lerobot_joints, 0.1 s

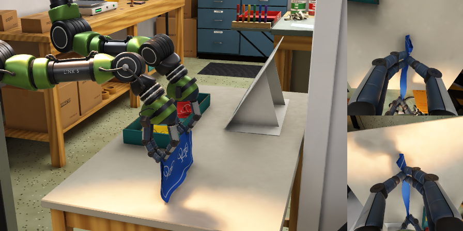R joints -15 11 84 -13 -54 -161, 600 -103 121, 3 0 -100, -100 0 -3, 0, tips 0 -7 146, 12 5 148, -12 5 147. L joints -18 12 83 -14 -56 -159, 599 81 124, 3 0 -100, 100 0 3, 0, tips 0 9 146, 12 -4 147, -12 -3 147. Torso joints 770. Base. Camera 1001 -1144 621, -31 89 -34, 94 33 -1
{"right_j1.pos": -15.1, "right_j2.pos": 11.2, "right_j3.pos": 83.7, "right_j4.pos": -12.7, "right_j5.pos": -54.4, "right_j6.pos": -161.1, "right_grip.pos": 0, "right_thumb_x.pos": 0.0, "right_thumb_y.pos": -6.9, "right_thumb_z.pos": 146.3, "right_index_x.pos": 11.5, "right_index_y.pos": 5.0, "right_index_z.pos": 147.6, "right_middle_x.pos": -11.5, "right_middle_y.pos": 5.1, "right_middle_z.pos": 147.4, "left_j1.pos": -17.6, "left_j2.pos": 12.3, "left_j3.pos": 82.9, "left_j4.pos": -13.9, "left_j5.pos": -55.6, "left_j6.pos": -158.8, "left_grip.pos": 0, "left_thumb_x.pos": 0.0, "left_thumb_y.pos": 9.0, "left_thumb_z.pos": 145.6, "left_index_x.pos": 11.5, "left_index_y.pos": -3.7, "left_index_z.pos": 147.0, "left_middle_x.pos": -11.5, "left_middle_y.pos": -2.6, "left_middle_z.pos": 147.3, "t1.pos": 770.2, "forward.pos": 0.0, "left.pos": 0.0, "turn_left.pos": 0.0}

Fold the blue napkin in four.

{"right_j1.pos": -16.1, "right_j2.pos": 6.5, "right_j3.pos": 87.3, "right_j4.pos": -14.2, "right_j5.pos": -51.8, "right_j6.pos": -159.0, "right_grip.pos": 0, "right_thumb_x.pos": 0.0, "right_thumb_y.pos": 1.6, "right_thumb_z.pos": 142.6, "right_index_x.pos": 11.5, "right_index_y.pos": -2.2, "right_index_z.pos": 144.7, "right_middle_x.pos": -11.5, "right_middle_y.pos": -1.6, "right_middle_z.pos": 144.7, "left_j1.pos": -19.0, "left_j2.pos": 7.0, "left_j3.pos": 86.9, "left_j4.pos": -16.3, "left_j5.pos": -52.4, "left_j6.pos": -156.1, "left_grip.pos": 0, "left_thumb_x.pos": 0.0, "left_thumb_y.pos": 1.6, "left_thumb_z.pos": 142.5, "left_index_x.pos": 11.5, "left_index_y.pos": 1.9, "left_index_z.pos": 144.7, "left_middle_x.pos": -11.5, "left_middle_y.pos": 5.1, "left_middle_z.pos": 143.6, "t1.pos": 770.2, "forward.pos": 0.0, "left.pos": 0.0, "turn_left.pos": 0.0}
